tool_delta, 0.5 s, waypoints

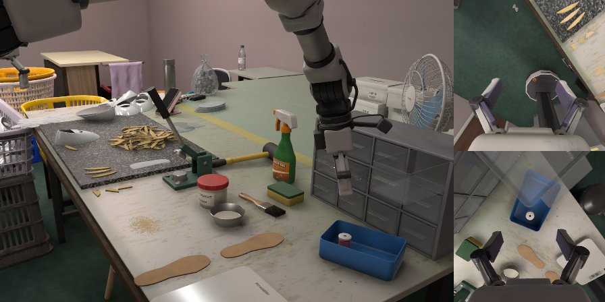R 251 356 820, 21 98 -2, -17 1 -99, 96. L -609 214 1161, 0 100 0, 97 0 -23, 96. Camera 525, 0 32 95, 100 -1 0

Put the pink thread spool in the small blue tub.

R504500485499500500500 L501500500500500500500
